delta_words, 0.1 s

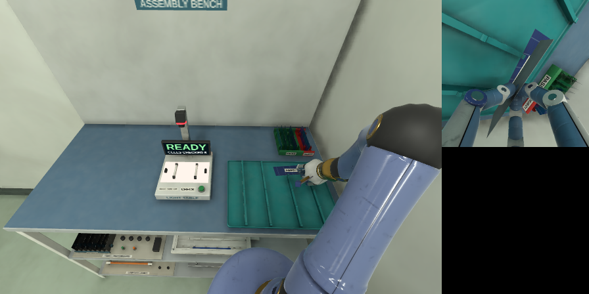R 340 666 497, -7 83 56, 2 -56 83, 0, tips 0 -8 147, 6 5 146, -6 4 146. Base. Head 0 46. Camera 737, 0 72 70, 100 0 0

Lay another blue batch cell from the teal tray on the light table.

R left 24 up 25 tipnear 3t500506497i494496496m505495497 B500500500
